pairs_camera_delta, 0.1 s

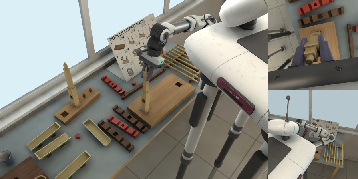R 55 -62 1170, -25 83 50, -70 -51 50, 22. Base. Camera 1100, 0 -69 -72

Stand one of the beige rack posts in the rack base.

position x=+1 y=+2 z=+1 rotation rx=+1.0 ry=+0.5 rz=-0.5 grip=-22
